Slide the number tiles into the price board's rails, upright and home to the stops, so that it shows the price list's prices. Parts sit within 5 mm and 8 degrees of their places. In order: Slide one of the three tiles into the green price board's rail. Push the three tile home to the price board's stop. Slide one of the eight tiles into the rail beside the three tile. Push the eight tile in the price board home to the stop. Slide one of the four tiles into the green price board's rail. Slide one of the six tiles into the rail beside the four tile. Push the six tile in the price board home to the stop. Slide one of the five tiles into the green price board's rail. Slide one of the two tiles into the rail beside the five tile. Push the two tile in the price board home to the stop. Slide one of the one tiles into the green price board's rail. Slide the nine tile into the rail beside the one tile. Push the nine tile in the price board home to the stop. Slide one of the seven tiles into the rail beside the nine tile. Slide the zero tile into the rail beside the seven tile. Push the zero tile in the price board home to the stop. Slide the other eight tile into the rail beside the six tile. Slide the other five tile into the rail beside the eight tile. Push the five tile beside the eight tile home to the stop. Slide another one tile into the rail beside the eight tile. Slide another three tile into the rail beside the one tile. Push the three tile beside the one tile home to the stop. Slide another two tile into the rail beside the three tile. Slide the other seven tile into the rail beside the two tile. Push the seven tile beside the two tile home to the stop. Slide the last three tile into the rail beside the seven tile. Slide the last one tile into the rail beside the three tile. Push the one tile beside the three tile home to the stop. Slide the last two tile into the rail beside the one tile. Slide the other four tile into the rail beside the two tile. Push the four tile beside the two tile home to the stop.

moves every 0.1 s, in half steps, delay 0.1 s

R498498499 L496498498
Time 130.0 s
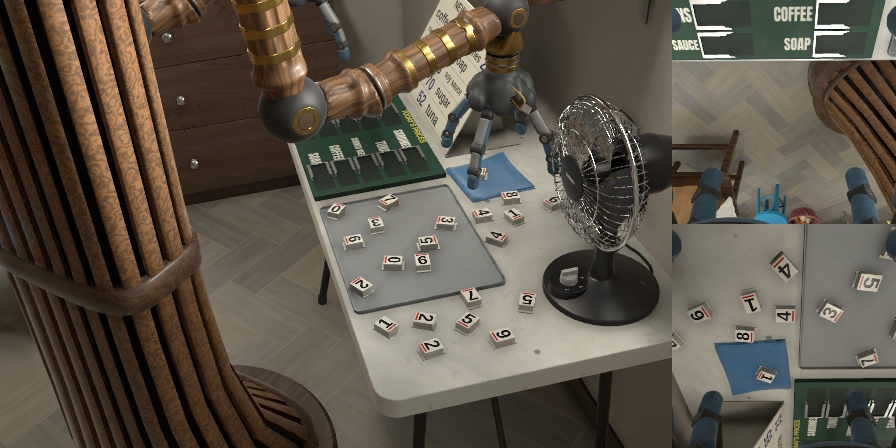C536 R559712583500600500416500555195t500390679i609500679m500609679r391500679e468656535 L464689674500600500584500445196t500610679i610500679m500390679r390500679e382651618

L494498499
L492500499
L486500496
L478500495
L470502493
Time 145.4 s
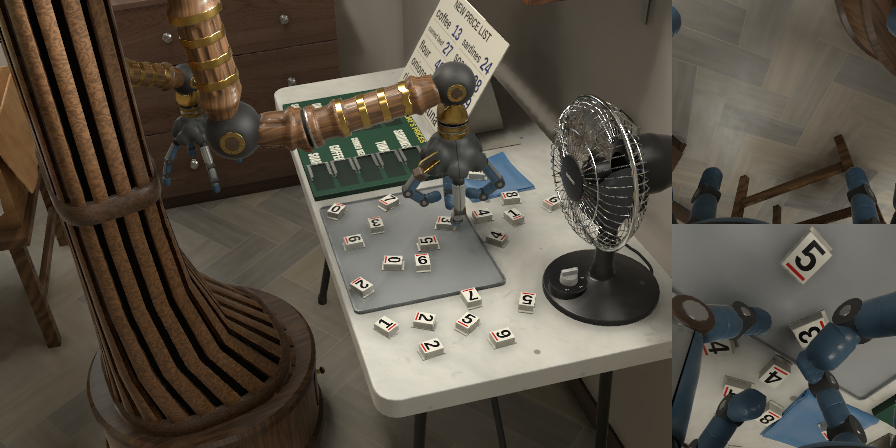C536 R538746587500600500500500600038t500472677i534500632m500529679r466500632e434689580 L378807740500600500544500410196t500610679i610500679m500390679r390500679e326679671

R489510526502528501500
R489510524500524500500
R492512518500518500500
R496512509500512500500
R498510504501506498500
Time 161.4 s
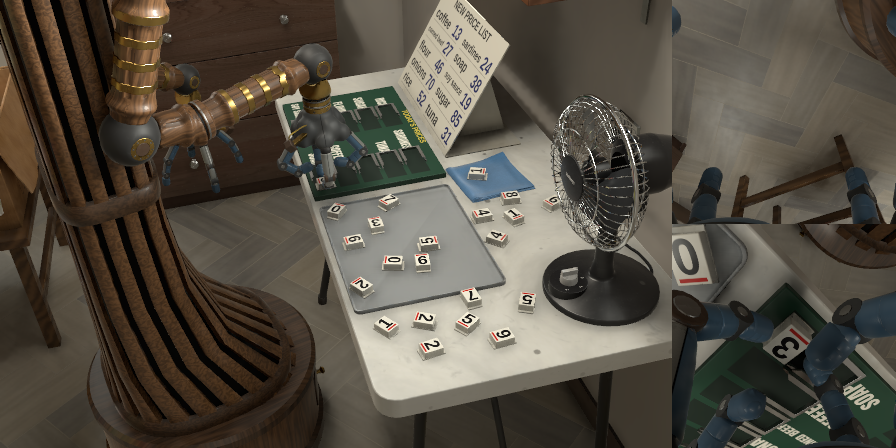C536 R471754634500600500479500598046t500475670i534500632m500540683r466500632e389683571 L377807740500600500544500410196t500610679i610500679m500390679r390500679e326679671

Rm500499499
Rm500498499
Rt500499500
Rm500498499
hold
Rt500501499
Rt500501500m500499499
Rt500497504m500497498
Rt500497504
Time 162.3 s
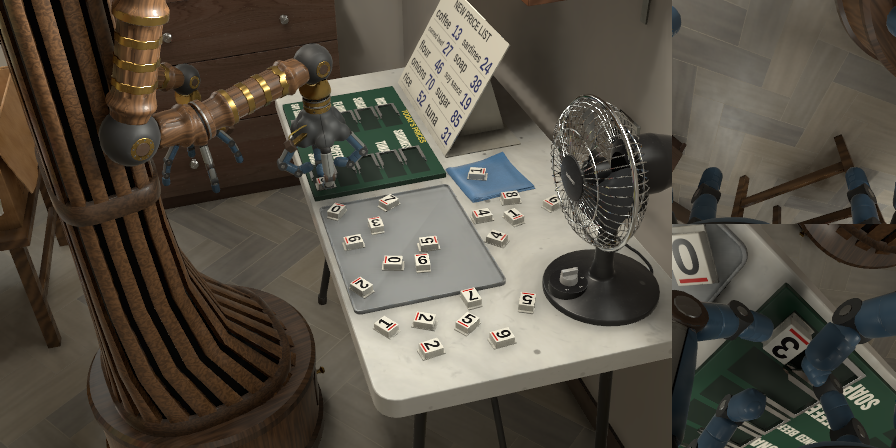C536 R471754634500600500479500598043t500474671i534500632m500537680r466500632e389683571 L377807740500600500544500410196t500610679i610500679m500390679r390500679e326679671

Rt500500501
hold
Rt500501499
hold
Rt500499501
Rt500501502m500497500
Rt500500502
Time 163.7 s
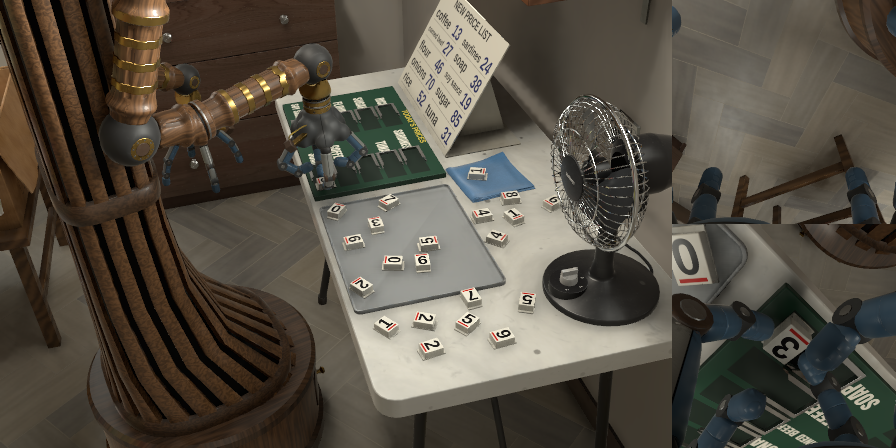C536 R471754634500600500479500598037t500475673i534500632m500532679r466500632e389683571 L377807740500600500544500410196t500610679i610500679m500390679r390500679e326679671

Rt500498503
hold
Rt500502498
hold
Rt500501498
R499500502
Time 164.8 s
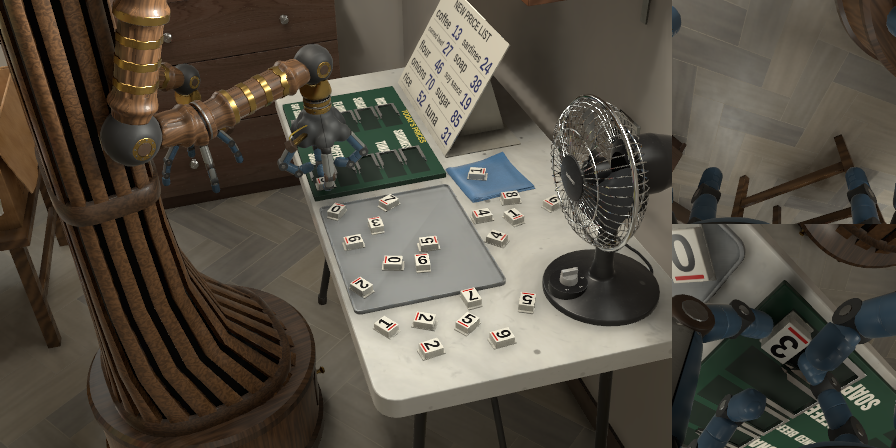C536 R471754635500600500478500598039t500473675i534500632m500532679r466500632e390684571 L377807740500600500544500410196t500610679i610500679m500390679r390500679e326679671

hold
hold
hold
Rt500500501
Rt500499502
Rt500498502
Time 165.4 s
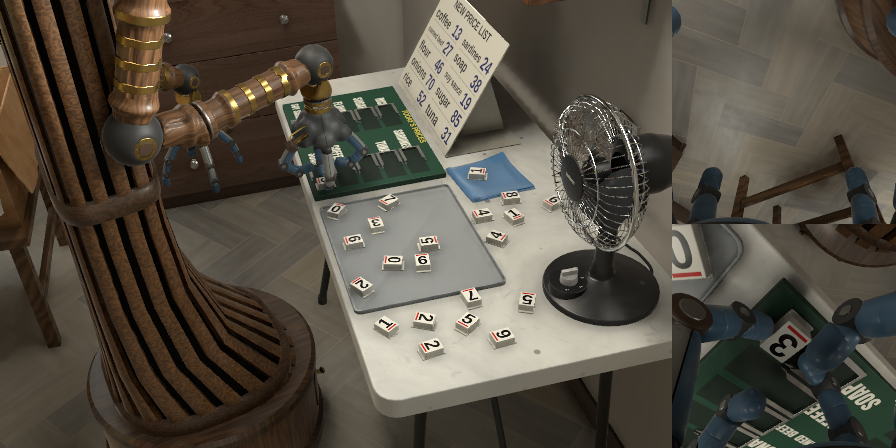C536 R471755636500600500479500598038t500474674i534500632m500532679r466500632e390684571 L377807740500600500544500410196t500610679i610500679m500390679r390500679e326679671

hold
Rt500501498
Rt500502498
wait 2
Rt500499501
Rt500498502
Rt500498502
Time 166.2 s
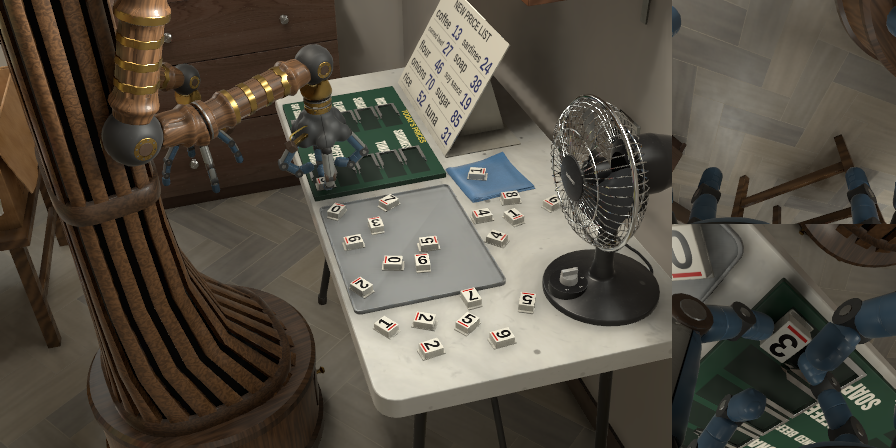C536 R471755636500600500479500598039t500474674i534500632m500532679r466500632e390684571 L377807740500600500544500410196t500610679i610500679m500390679r390500679e326679671

hold
Rt500502498
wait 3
Rt500499501
Rt500498502
Rt500497502
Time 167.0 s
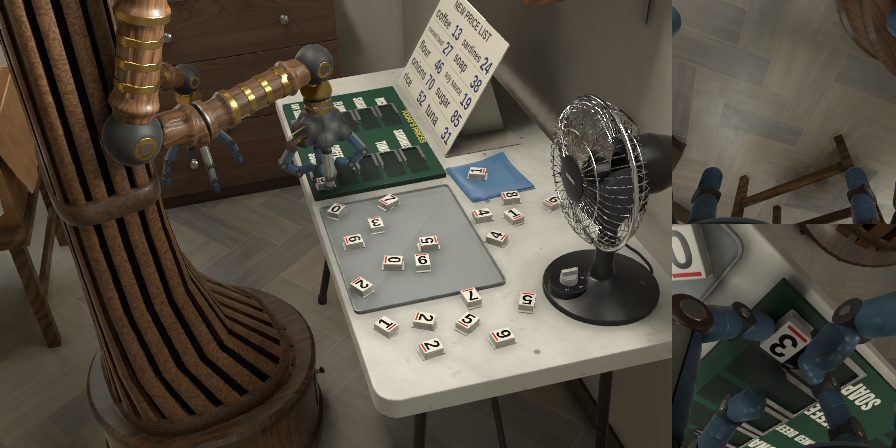C536 R471755636500600500479500598038t500475673i534500632m500532679r466500632e390684571 L377807740500600500544500410196t500610679i610500679m500390679r390500679e326679671

Rt500498501
Rt500502498
hold
hold
hold
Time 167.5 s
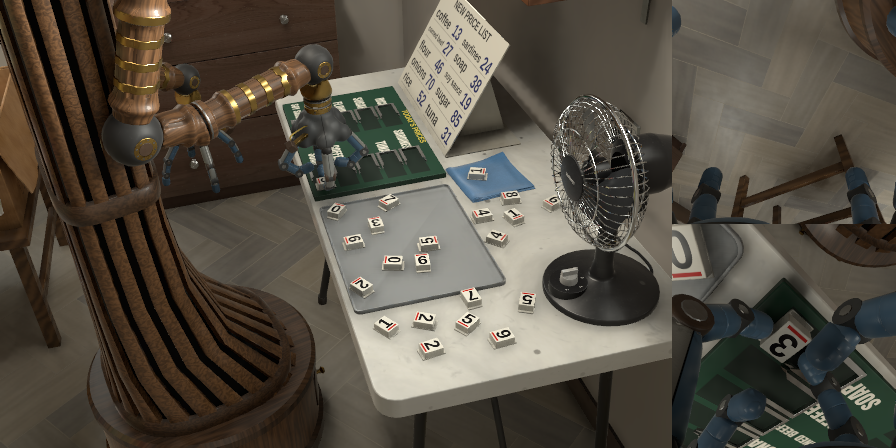C536 R471755636500600500479500598038t500475673i534500632m500532679r466500632e390684571 L377807740500600500544500410196t500610679i610500679m500390679r390500679e326679671

Rt500499501
Rt500498502
Rt500498502
hold
Rt500509498m500492500
hold
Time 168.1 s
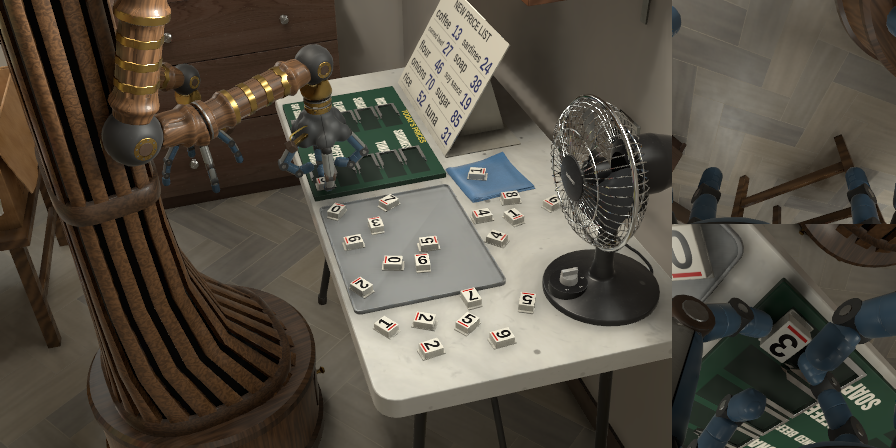C536 R471755636500600500479500598037t500475674i534500632m500531679r466500632e390684571 L377807740500600500544500410196t500610679i610500679m500390679r390500679e326679671

hold
Rt500502500
Rt500502499m500497499
Rt500503498m500496498
Rm500494498
Rt500503498m500493497
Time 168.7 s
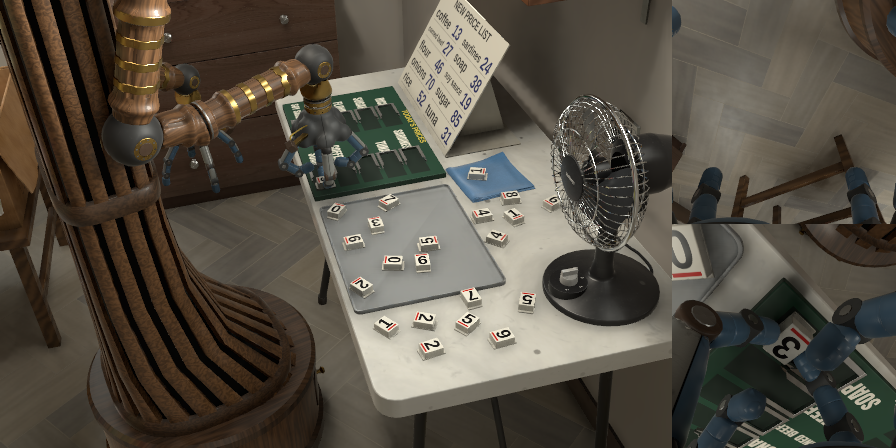C536 R471755636500600500479500598024t500482673i534500632m500526679r466500632e390684571 L377807740500600500544500410196t500610679i610500679m500390679r390500679e326679671

Rt500505495m499492497
Rt500504495m499492496
hold
hold
Rt500485505m501508500
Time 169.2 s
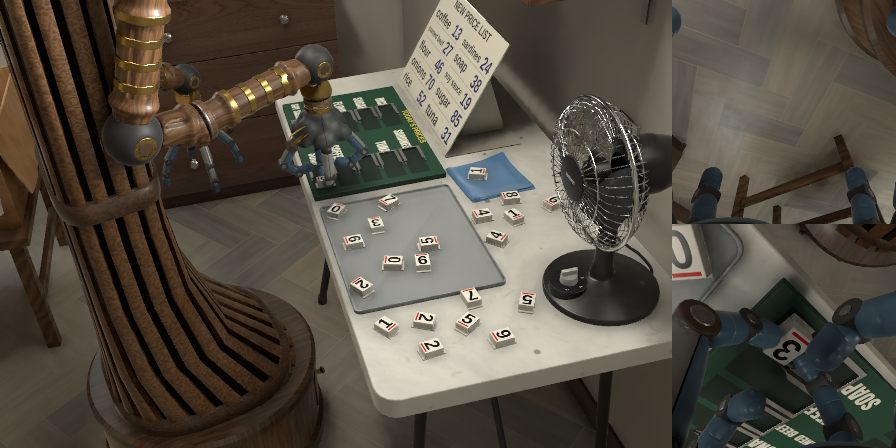C536 R471755636500600500479500598023t500483669i534500632m499525679r466500632e390684571 L377807740500600500544500410196t500610679i610500679m500390679r390500679e326679671

Rt500481505m501508499
Rt500480505
Rt500494504m500505500
Rt500503503m500501501
Rt500506502
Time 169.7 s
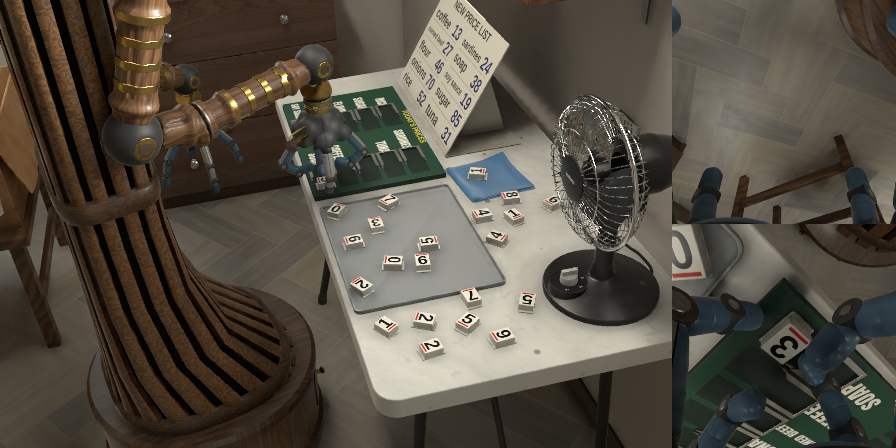C536 R471755636500600500479500598050t500463675i534500632m500533678r466500632e390684571 L377807740500600500544500410196t500610679i610500679m500390679r390500679e326679671

Rt500504501
Rm500499500
hold
Rt500501500
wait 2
R498492499
R499484497
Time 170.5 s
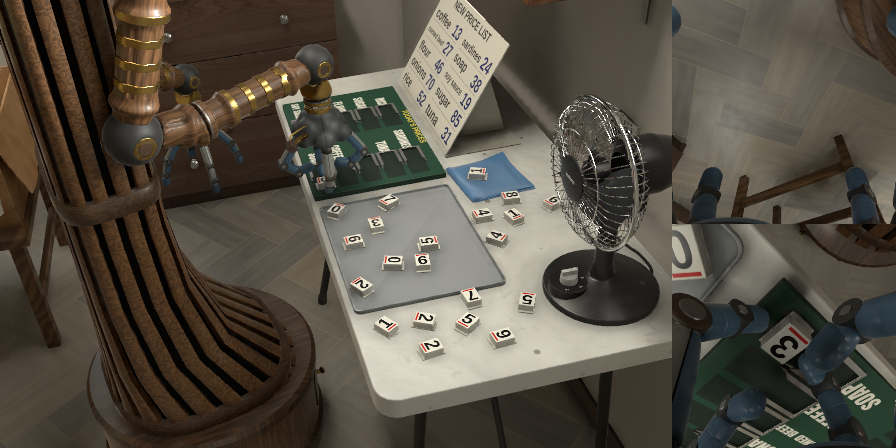C536 R471754636500600500479500598043t500470678i534500632m500533679r466500632e390684571 L377807740500600500544500410196t500610679i610500679m500390679r390500679e326679671

R499478497
R499474497
R501470498
R501472498
R500476500
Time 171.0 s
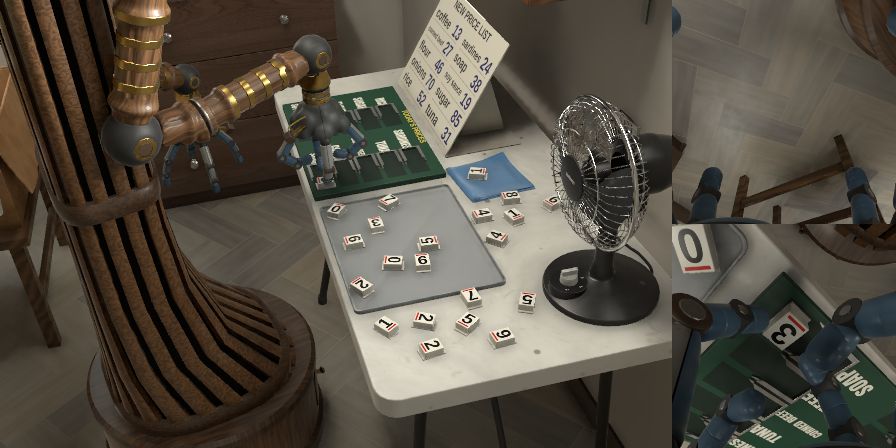C536 R471748636500600500478500598043t500470678i534500632m500533679r466500632e390684571 L377807740500600500544500410196t500610679i610500679m500390679r390500679e326679671

R500482500
hold
hold
hold
Rt500496501i502500506m500504501r498500506
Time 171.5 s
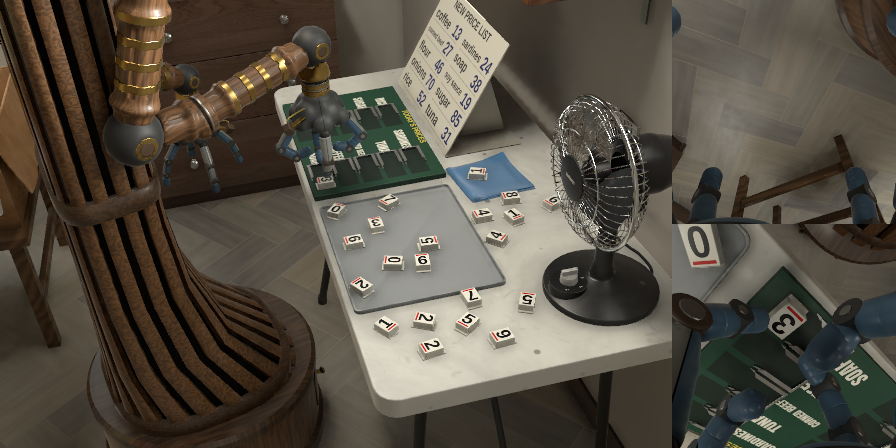C536 R471744636500600500478500598043t500470678i534500632m500533679r466500632e390684571 L377807740500600500544500410196t500610679i610500679m500390679r390500679e326679671

Rt500477507i520500530m500522506r480500529
Rt500453507i560500544m500550506r437500543
Rt500439502i598500524m500566500r407500527
Rt500445495i583500503m500557494r413500499
Rt500465494i550500486
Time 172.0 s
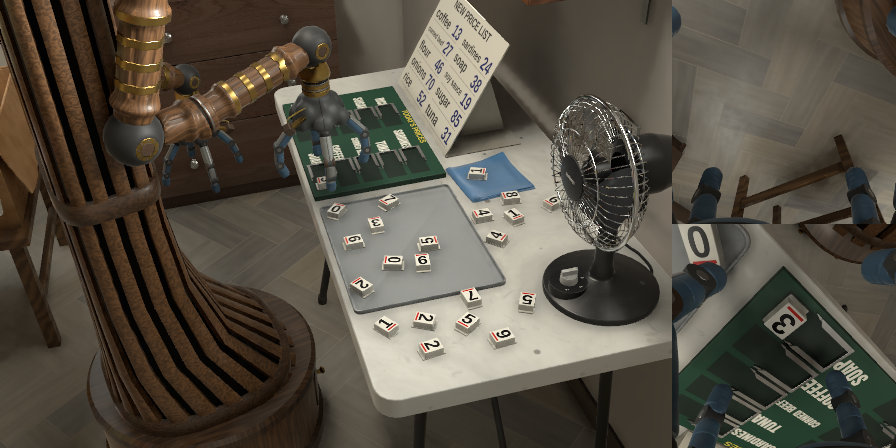C536 R471744636500600500479500598170t500406683i623500672m500596683r378500673e390684571 L377807740500600500544500410196t500610679i610500679m500390679r390500679e326679671

Rt500483495i519500489r480500488
Ri512500491r491500493
Rr494500495
Rt500501500
Rt500508501m500497500
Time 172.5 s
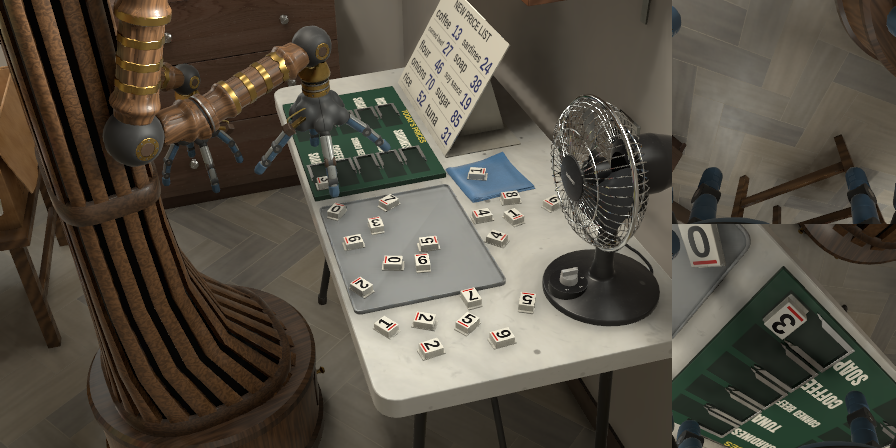C536 R471744636500600500479500598195t500390678i645500658m500610679r355500658e390684571 L377807740500600500544500410196t500610679i610500679m500390679r390500679e326679671

Rt500514501m500491500
Rt500512500m500489500
Rt500508499m500489499
Rt500505499m500490499
Rt500504500m500489500
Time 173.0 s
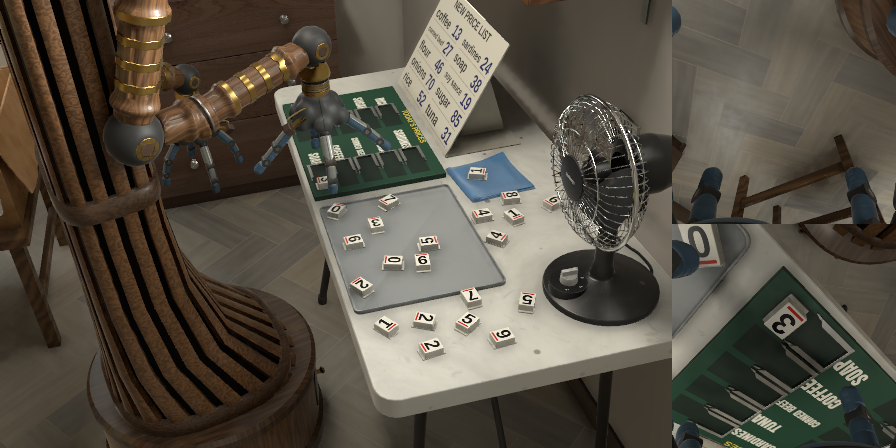C536 R471744636500600500479500598169t500406679i645500658m500595679r354500658e390684571 L377807740500600500544500410196t500610679i610500679m500390679r390500679e326679671

Rt500505500m500488500
Rt500507500m500487500
Rt500508500m500488500
Rt500508500m500488500
Rt500507500m500488500
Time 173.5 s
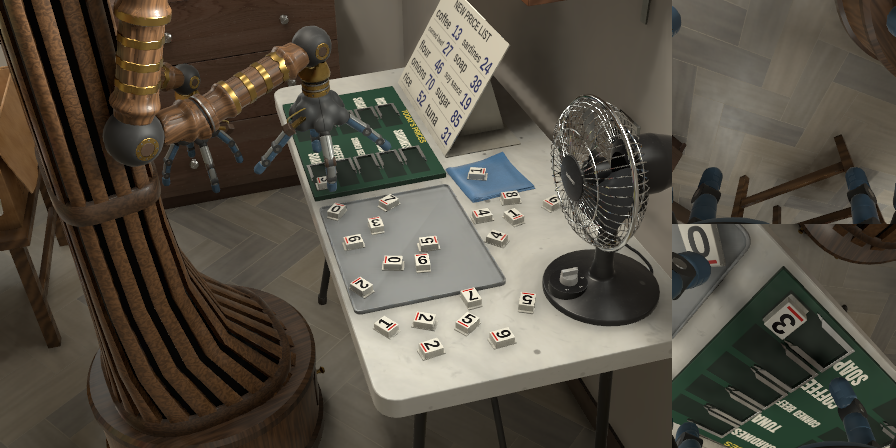C536 R471744636500600500479500598144t500415679i645500658m500578679r354500658e390684571 L377807740500600500544500410196t500610679i610500679m500390679r390500679e326679671

Rt500507500m500488500
Rt500508500m500488500
Rt500509500m500488500
Rt500509500m500488500
Rt500510500m500488500
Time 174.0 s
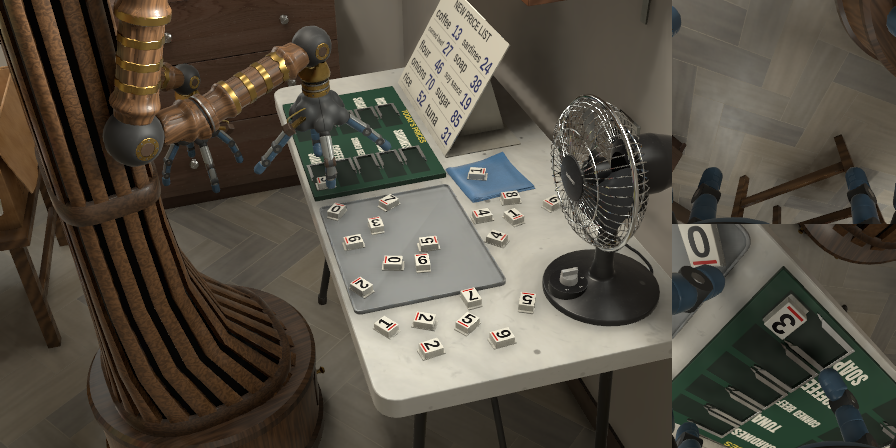C536 R471744636500600500479500598111t500428679i645500658m500559679r354500658e390684571 L377807740500600500544500410196t500610679i610500679m500390679r390500679e326679671

Rt500512500m500488500
Rt500512500m500488500
Rt500512500m500488500
Rt500512500m500488500
Rt500512500m500488500
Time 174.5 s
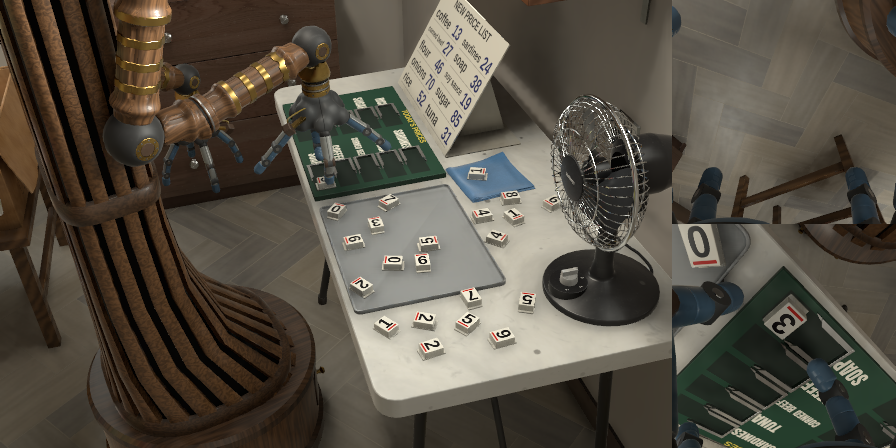C536 R471744636500600500479500598079t500445679i645500658m500543679r354500658e390684571 L377807740500600500544500410196t500610679i610500679m500390679r390500679e326679671

Rt500512500m500488500
Rt500512500m500494500
Rt500512500m500494500
Rt500512500
Rt500503499m500493498
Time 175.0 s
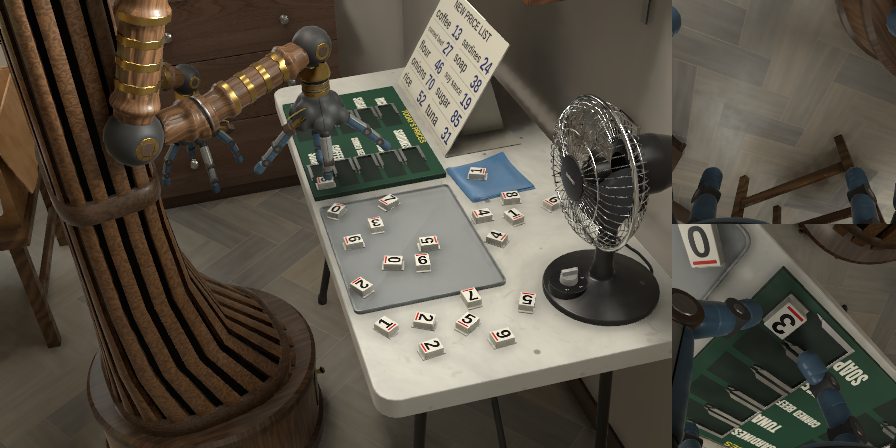C536 R471744636500600500479500598047t500464679i645500658m500531679r354500658e390684571 L377807740500600500544500410196t500610679i610500679m500390679r390500679e326679671

Rt500512494i498500502m500478490r505500504
Rt500504500i501500499m500499500r499500500
Rt500509497i499500501m500490495r502500502
Rt500515493i496500503m500483489r506500505
Rt500498502i501500499m500508503r499500499
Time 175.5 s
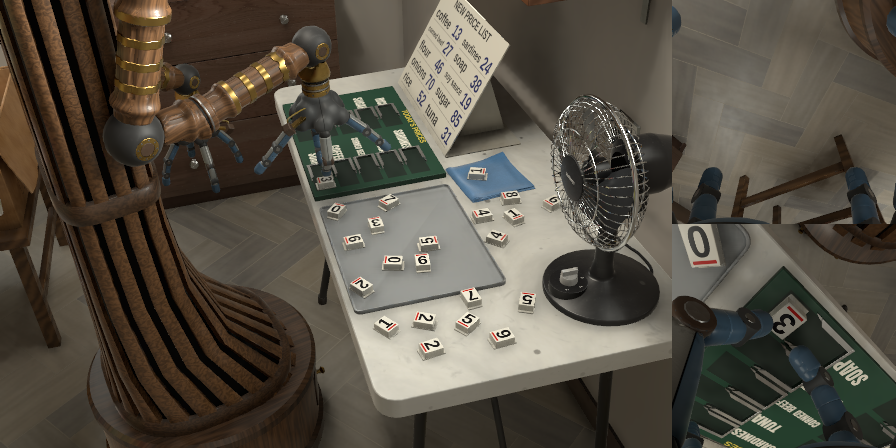C536 R471744636500600500479500598016t500479674i643500660m500514672r357500660e390684571 L377807740500600500544500410196t500610679i610500679m500390679r390500679e326679671

R501502498
R501504498
R501504498500502500500
R500504500
R498504499
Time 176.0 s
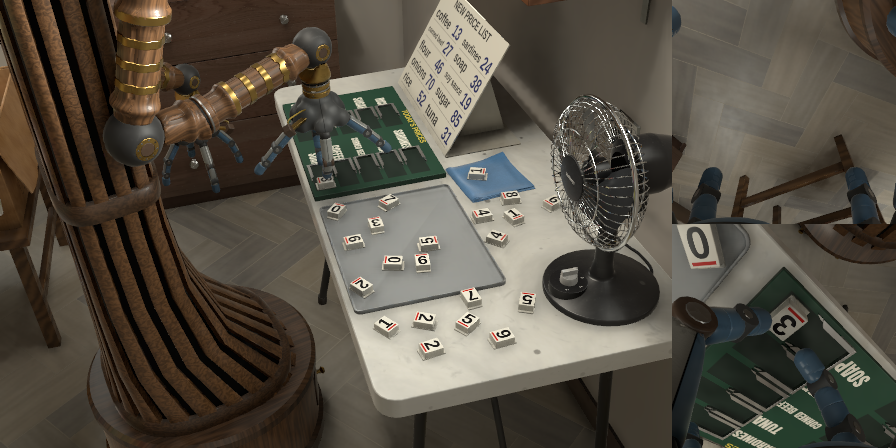C536 R471745636500600500479500598036t500472679i645500658m500527678r355500658e391684571 L377807740500600500544500410196t500610679i610500679m500390679r390500679e326679671

R498504499
R499506497
R499508497
R500506500500502500500
R500504500
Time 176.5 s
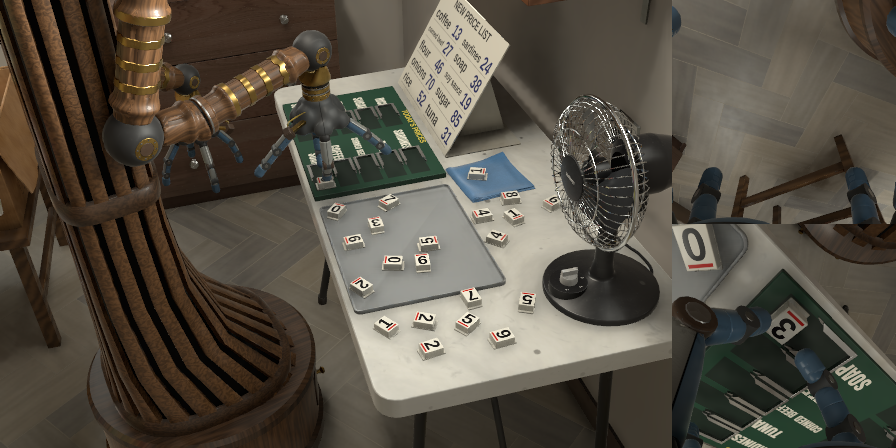C536 R471747636500600500480500598036t500472679i645500658m500528679r355500658e390684571 L377807740500600500544500410196t500610679i610500679m500390679r390500679e326679671

R501504498
R501506498
R501506498
R501504498
R500504500e495498507
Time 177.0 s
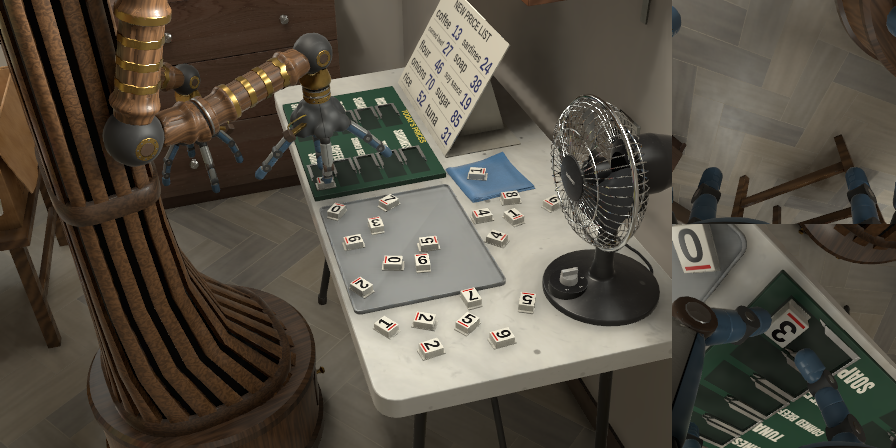C536 R471749636500600500480500598036t500472679i645500658m500528679r355500658e390684571 L377807740500600500544500410196t500610679i610500679m500390679r390500679e326679671

R498504499
hold
hold
R501500498
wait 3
R498504499
R498508499
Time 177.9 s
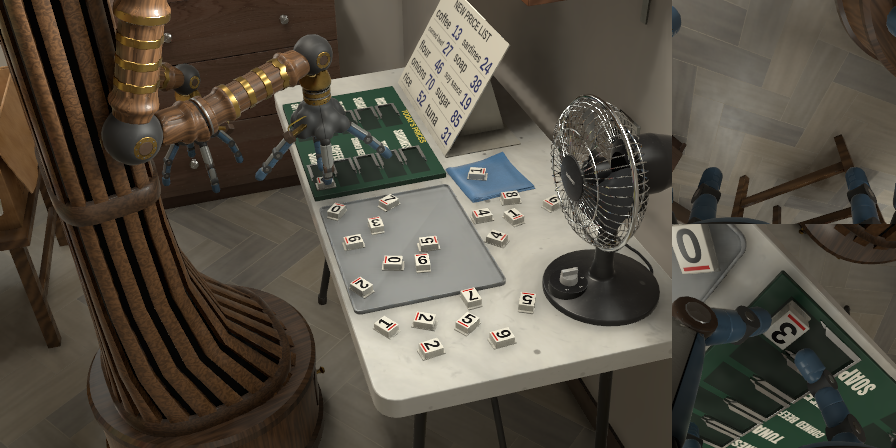C536 R471749636500600500480500598036t500472679i645500658m500528679r355500658e390684572 L377807740500600500544500410196t500610679i610500679m500390679r390500679e326679671

R500512500500502500500
R501514498
R501514498
R498514499
R498512499
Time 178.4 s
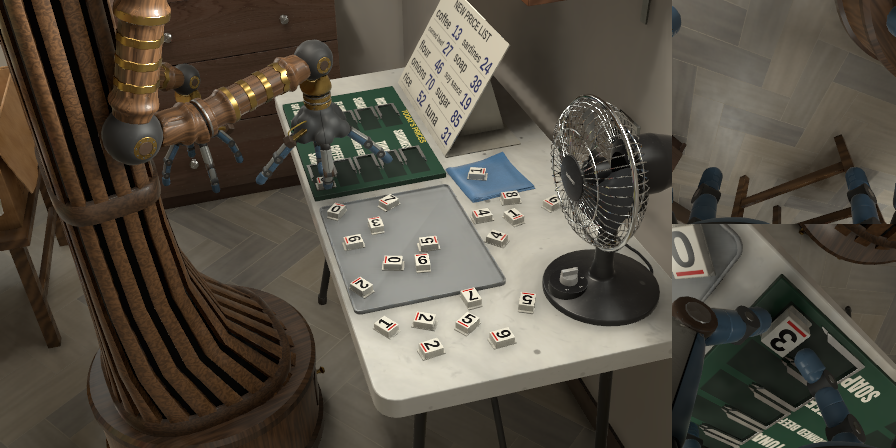C536 R471753636500600500481500598036t500472679i645500658m500528679r355500658e390684572 L377807740500600500544500410196t500610679i610500679m500390679r390500679e326679671

R500510500
hold
hold
hold
Rt500505500m500496500
hold
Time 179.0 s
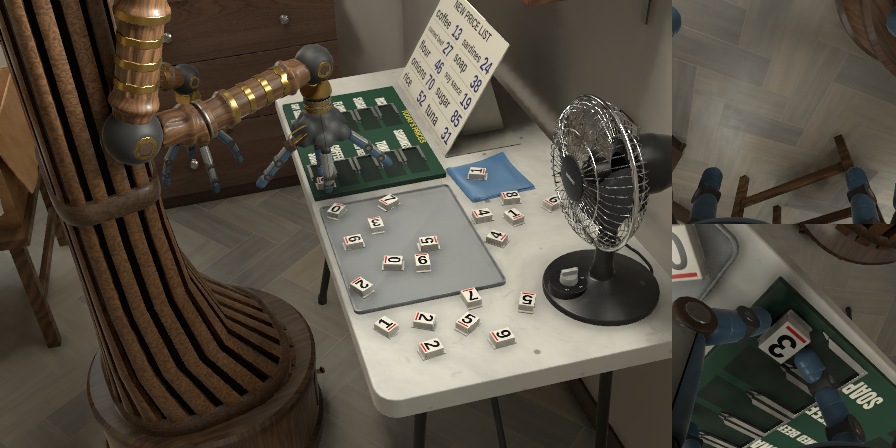C536 R471755636500600500481500598036t500472679i645500658m500528679r355500658e390684572 L377807740500600500544500410196t500610679i610500679m500390679r390500679e326679671

Rt500505500m500495500
Rt500504498m500495498
Rt500512494i496500503m500483491r505500505
Rt500502499i500500499m500498499r499500500
Rt500505498i497500502m500492497r503500503
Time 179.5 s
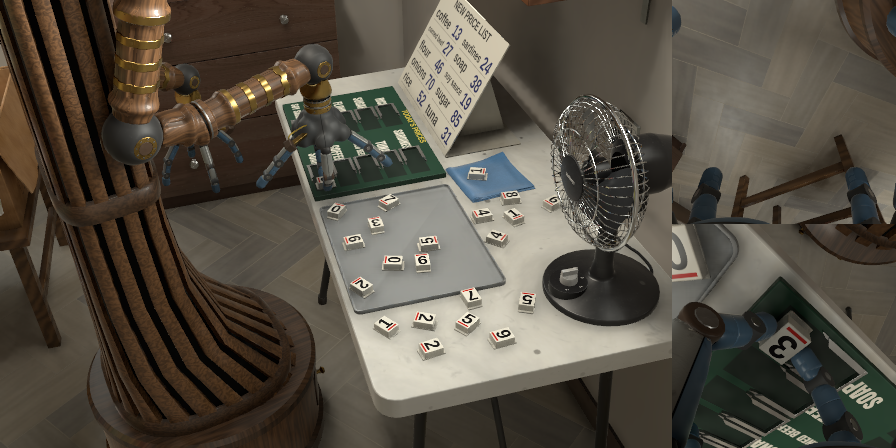C536 R471755636500600500481500598024t500478678i645500659m500522678r355500658e390684572 L377807740500600500544500410196t500610679i610500679m500390679r390500679e326679671

Rt500512494i494500505m500483491r504500503
Rt500516491m500476486r508500506
Rt500515492i492500506m500479488r509500507
Rt500513493i492500506m500481489r508500506
Rt500512494i492500505m500483491r508500505
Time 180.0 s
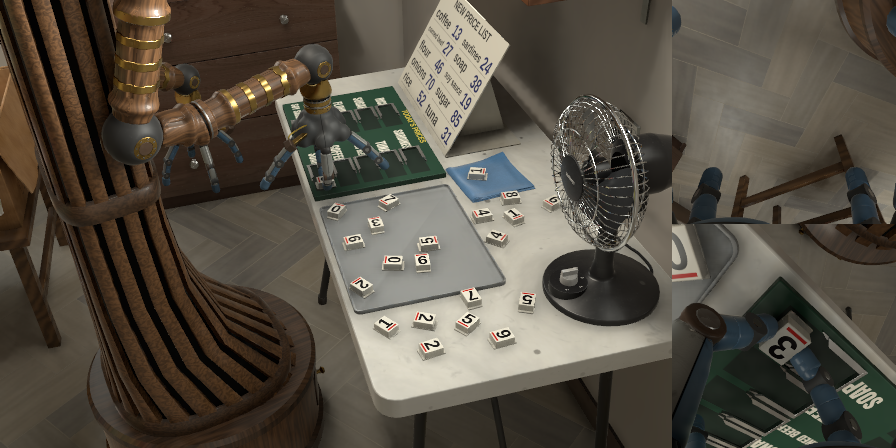C536 R471755636500600500481500598022t500479678i637500665m500521677r363500665e390684572 L377807740500600500544500410196t500610679i610500679m500390679r390500679e326679671

Rt500511494i492500505m500484491r508500505
Ri492500505m500484492r508500505
Rt500510495i492500505m500485493r508500505
Ri491500505m500486493r507500504
R497502501500498500500t500509496i492500504
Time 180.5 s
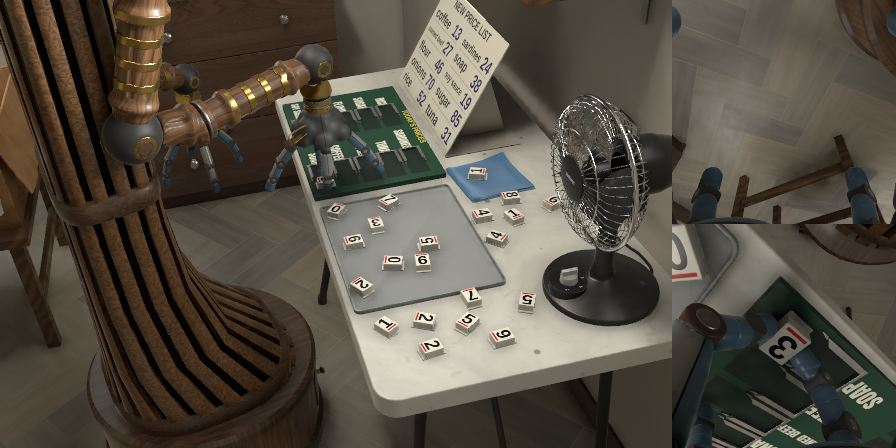C536 R471755636500600500481500598022t500479678i625500672m500521678r375500673e390684572 L377807740500600500544500410196t500610679i610500679m500390679r390500679e326679671

R496502505t500508496m500488494
R495500507500498500500t500507496i496500502m500489494r502500501
R494500508t500506497m500491496r502500501
R495500511m500492496r502500501
R497500512t500506497
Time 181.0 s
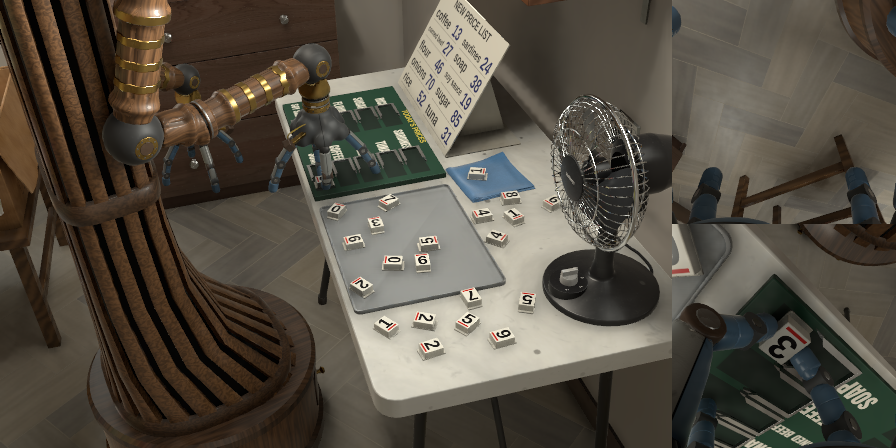C536 R470755638500600500480500598023t500479678i616500677m500521678r380500676e390684572 L377807740500600500544500410196t500610679i610500679m500390679r390500679e326679671

R499500513r502500500
R499500513
R497500512
R497500507m500493496r502500501
hold
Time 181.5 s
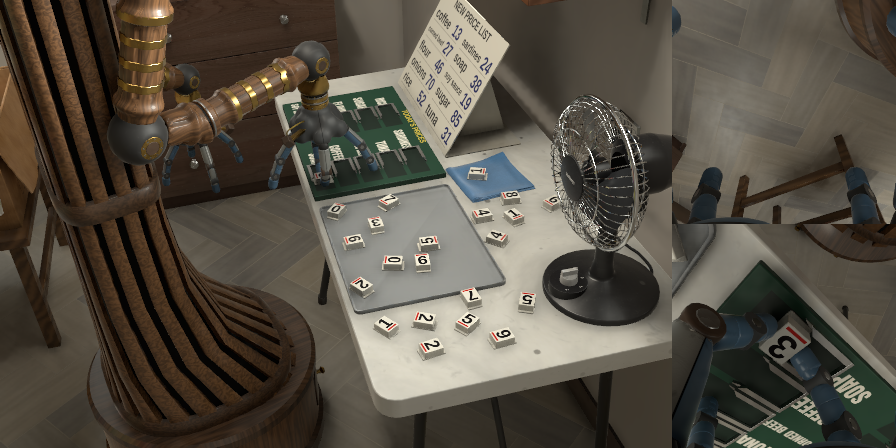C536 R470755642500600500480500598023t500479678i616500677m500521678r383500676e392685573 L377807740500600500544500410196t500610679i610500679m500390679r390500679e326679671

Rm500492496
Rt500507497m500489495
Rt500509495m500487493
R499500502m500486493
R497500507m500487493
R497500512
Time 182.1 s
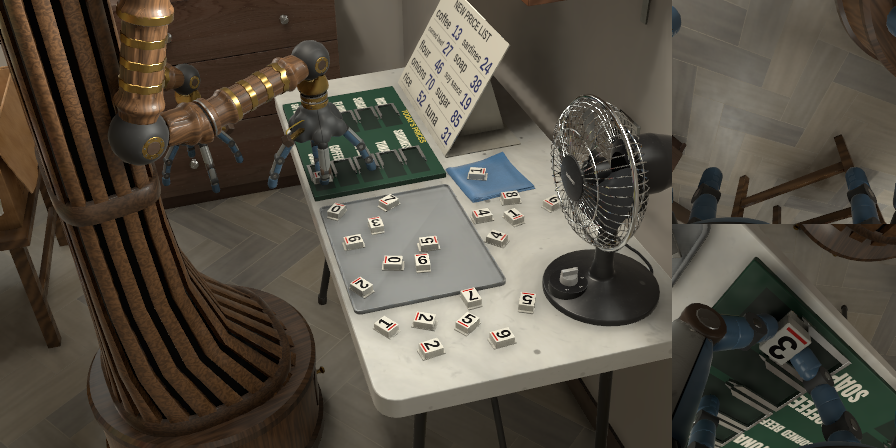C536 R469755643500600500480500598023t500479678i616500677m500522678r385500677e393685573 L377807740500600500544500410196t500610679i610500679m500390679r390500679e326679671

R496500514t500509495m500485492
R496500514t500510495
R496500514t500511495m500484492
R496500509
hold
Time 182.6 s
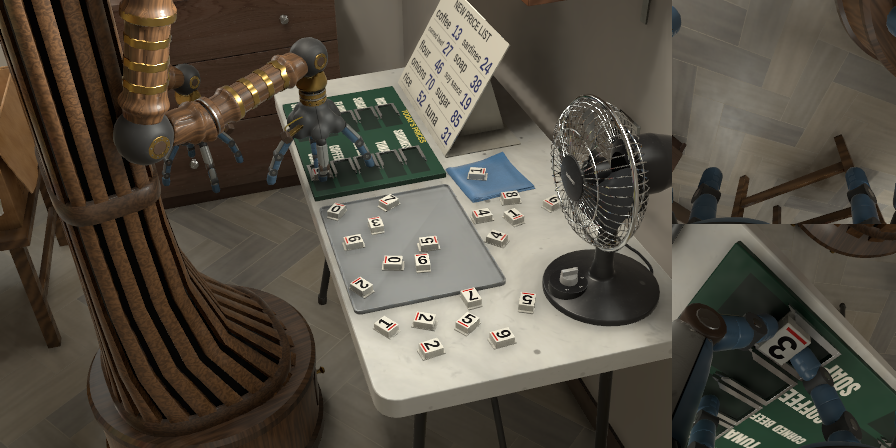C536 R468755647500600500480500598022t500479678i616500677m500521678r385500677e395685574 L377807740500600500544500410196t500610679i610500679m500390679r390500679e326679671

Rt500510495m500485493
R499500497t500508496m500487494
Rt500507496m500489495
Rt500504498m500494497
Rt500501500m500499500
Rt500499500m500501500
Rt500499500m500501500
Rt500498499m500502499
Rt500497500m500503500
Rt500497500m500503500
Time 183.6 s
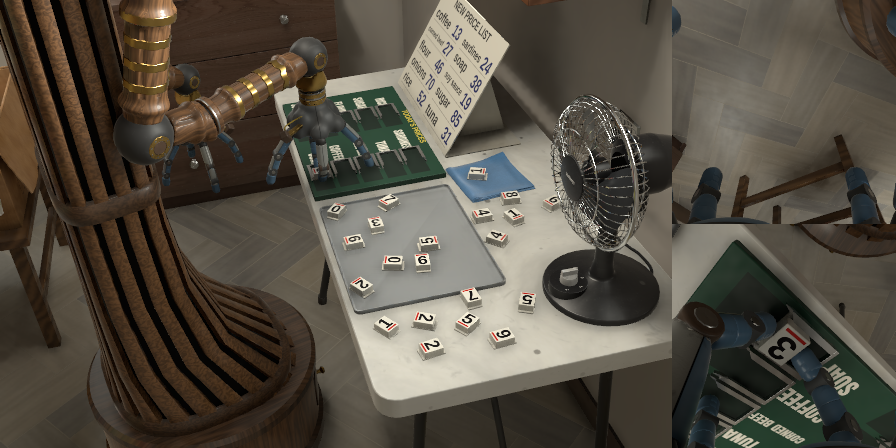C536 R468755647500600500480500598028t500476678i616500677m500524678r385500677e394685574 L377807740500600500544500410196t500610679i610500679m500390679r390500679e326679671

Rm500501500
hold
Rt500499500
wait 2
R501492498t500499500m500501500
R501482498
R498476499t500498500i514500493m500502500r486500493
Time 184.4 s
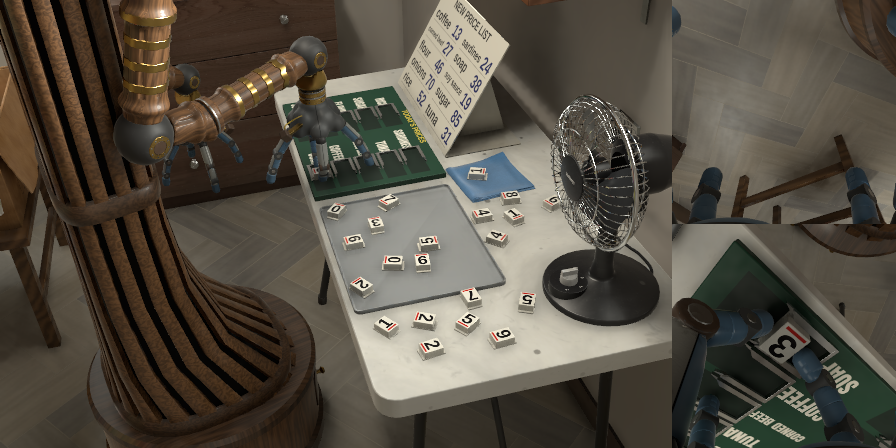C536 R468753647500600500480500598033t500474678i616500677m500526678r385500677e394685574 L377807740500600500544500410196t500610679i610500679m500390679r390500679e326679671

R501474498i519500489r480500489
R509474495i522500486m500502501r476500485
R522472490t500499501i517500488
R549474482i512500491r489500491
R572480475500502500500i507500494r493500494
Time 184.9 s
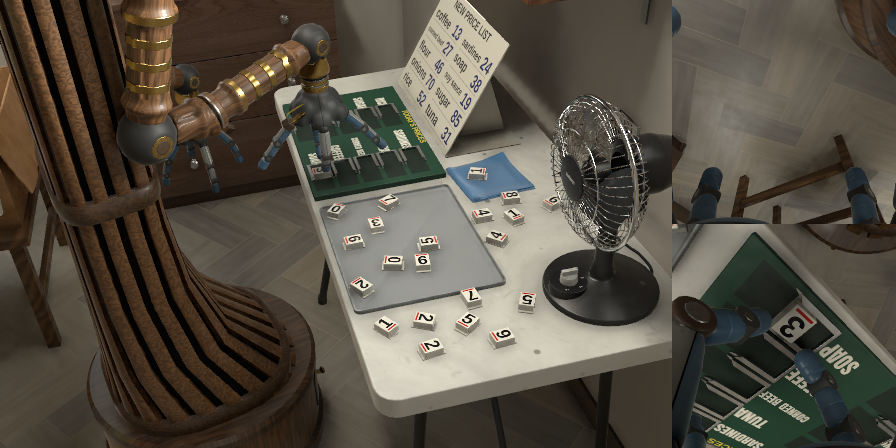C536 R474746645500600500480500598037t500471679i643500661m500528679r359500662e398686575 L377807740500600500544500410196t500610679i610500679m500390679r390500679e326679671

R586484473500504500500
R592490471
R597492469500504500500i503500497
R598492471i504500496
R599494469500504500500
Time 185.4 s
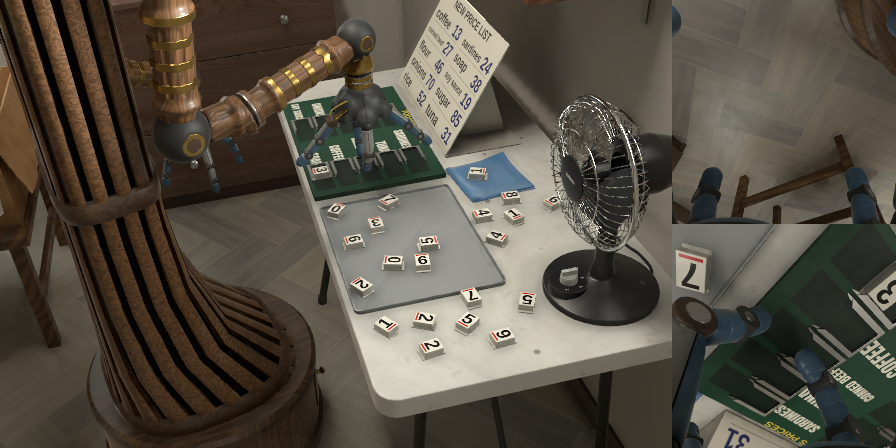C536 R500743637500600500483500599037t500471679i643500661m500528679r355500658e414689580 L378807740500600500544500410196t500610679i610500679m500390679r390500679e326679671

R600494468i505500496
R599494469501504498500
R597496473501504498500i503500497
R595500472
R596502470501504498500
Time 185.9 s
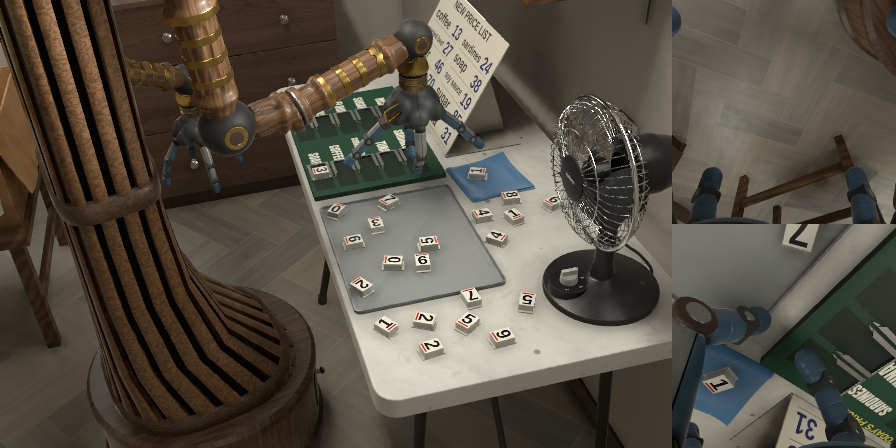C536 R525742630499600500486500599037t500471679i646500657m500528679r355500658e431689584 L378807740500600500544500410196t500610679i610500679m500390679r390500679e326679671

R597504469
R598506467499504497500
R596508466499504497500
R594510470501504498500
R592514471501504498500
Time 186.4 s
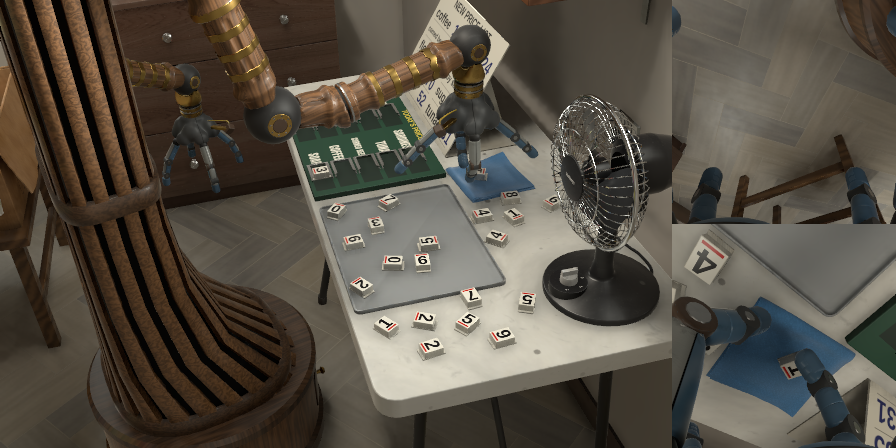C536 R552745622499600500489500599037t500471679i646500657m500528679r355500658e453685586 L378807740500600500544500410196t500610679i610500679m500390679r390500679e326679671

R586516473
R570518476499502497500e562476494
R551520483
R529520489
R513516495501502498500
